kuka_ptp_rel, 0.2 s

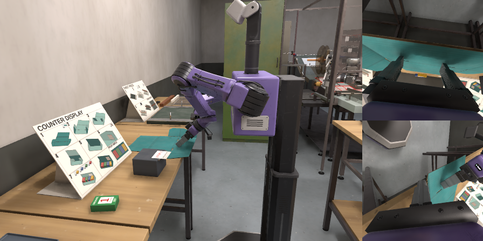R joints 118 108 39 133 -59 -65 35, 330 -248 905, 11 64 -76, -4 77 64, 0. L joints 112 -15 54 113 27 85 -69, 392 -93 901, 72 -9 -69, 13 99 0, 94. Torso joints 779. Base. Camera 178 1159 1374, 16 -95 -27, -99 -16 -3

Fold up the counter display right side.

R: PTP_REL {A1 0.88, A2 -2.47, A3 -0.25, A4 -0.45, A5 0.97, A6 0.92, A7 1.05}
L: PTP_REL {A1 -0.03, A2 0.06, A3 -0.04, A4 -0.02, A5 -0.02, A6 -0.08, A7 0.00}
